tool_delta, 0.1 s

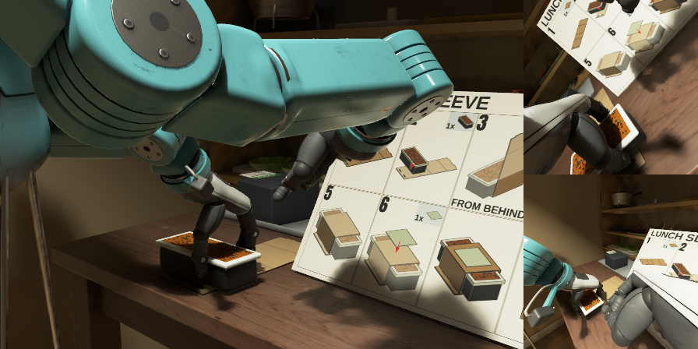R 23 158 687, -62 76 16, 25 0 97, 0, tips 21 44 80, 17 47 124, 6 44 74. L -58 275 793, -9 99 9, -69 0 -72, 60, tips 16 -11 124, 21 -85 125, 4 -86 125. Base. Camera 310, 0 19 98, 100 1 0

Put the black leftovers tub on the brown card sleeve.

R500500500t500500500i500500500m500500500 L500500501499500500502t500501500i500499500m500499500 B500500500
